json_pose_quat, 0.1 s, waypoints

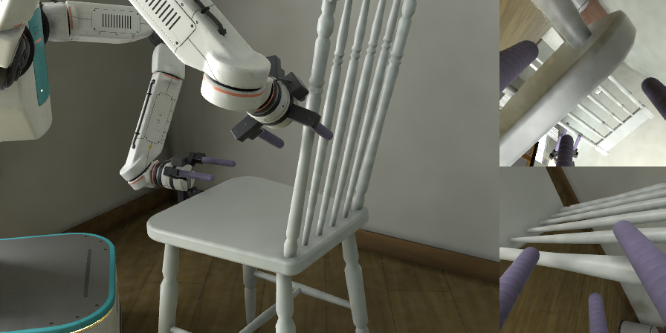R 601 -449 725, 57 66 -49, 8 55 83, 86. L 525 23 453, 81 -59 0, 51 70 50, 116. Camera 315 -1495 1024, 17 93 -33, 98 -19 -2
{"right": {"position": [0.601, -0.449, 0.725], "rotation": [0.246, 0.178, 0.845, 0.440], "gripper": 0.086}, "left": {"position": [0.525, 0.023, 0.453], "rotation": [0.708, 0.383, 0.593, -0.038], "gripper": 0.116}}

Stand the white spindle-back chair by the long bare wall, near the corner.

{"right": {"position": [0.608, -0.439, 0.719], "rotation": [0.249, 0.175, 0.842, 0.445]}, "left": {"position": [0.538, 0.011, 0.453], "rotation": [0.704, 0.390, 0.592, -0.041]}}
